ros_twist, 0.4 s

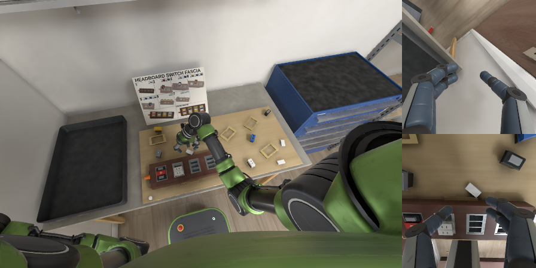R 481 -34 101, 0 1 -100, 11 -99 -1, 61, tips 0 -40 145, 12 39 147, -12 39 147. L 159 569 248, 2 24 -97, -75 64 14, 40, tips 0 29 146, 12 -28 147, -12 -28 147. Base. Head -14 59. Camera 98 -15 879, 50 -12 -86, -24 -97 0

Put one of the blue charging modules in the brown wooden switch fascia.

right_twist: {linear: {x: 0.209, y: -0.176, z: -0.002}, angular: {x: -0.01, y: 0.00, z: 0.31}}
right_gripper: {position: 0.061}
right_thumb: {thumb_x: 0.000, thumb_y: 0.000, thumb_z: 0.000}
right_index: {index_x: 0.000, index_y: 0.000, index_z: 0.000}
right_middle: {middle_x: 0.000, middle_y: 0.000, middle_z: 0.000}
left_twist: {linear: {x: 0.000, y: 0.000, z: 0.000}, angular: {x: 0.00, y: 0.00, z: 0.00}}
left_gripper: {position: 0.040}
left_thumb: {thumb_x: 0.000, thumb_y: 0.000, thumb_z: 0.000}
left_index: {index_x: 0.000, index_y: 0.000, index_z: 0.000}
left_middle: {middle_x: 0.000, middle_y: 0.000, middle_z: 0.000}
cmd_vel: {linear: {x: 0.000, y: 0.000}, angular: {z: 0.000}}
head: {pan: 0.00, tilt: 0.00}
